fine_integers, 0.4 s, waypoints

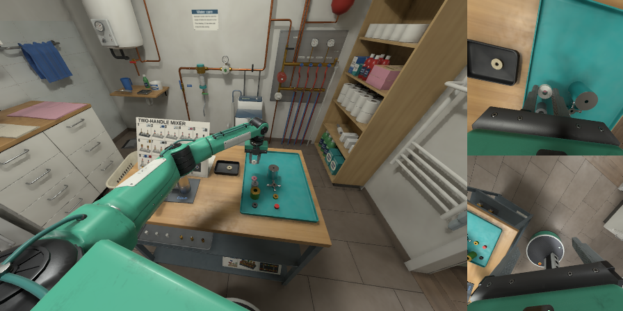R 420 -423 1142, 0 0 -100, -57 -82 0, 110. L 752 138 914, 0 0 -100, 27 -96 0, 29. Base. Camera 135 27 1479, 71 26 -65, 35 -94 0
42041,-42251,114161,-29943,9370,-11,11000,75187,13825,91397,-31082,-4308,-25,2868,0,0,0

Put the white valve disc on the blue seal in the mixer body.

42025,-42213,114156,-29957,9375,-21,11000,68224,25003,97526,-31092,-4309,55,2333,-7,-1,0
